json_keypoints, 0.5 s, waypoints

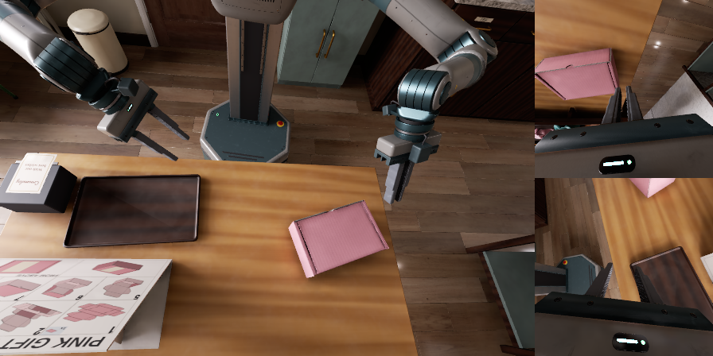R 593 -123 937, -1 54 -84, 94 -27 -18, 52. L 662 435 956, 48 21 -85, -41 91 0, 12. Base. Camera 919 86 1482, -44 5 -90, -10 99 11
{"right": {"points": [593.8, -187.5, 1038.1, 558.8, -113.4, 943.3, 626.9, -133.0, 930.2]}, "left": {"points": [604.6, 409.6, 1058.5, 655.9, 449.4, 956.4, 668.8, 420.4, 956.5]}, "base": [0.0, 0.0, 0.000]}

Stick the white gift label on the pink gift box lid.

{"right": {"points": [567.2, -236.7, 991.8, 562.6, -121.8, 942.2, 611.4, -158.7, 904.2]}, "left": {"points": [604.7, 409.3, 1058.8, 656.0, 449.2, 956.7, 669.0, 420.2, 956.8]}, "base": [-0.1, 0.0, 0.000]}
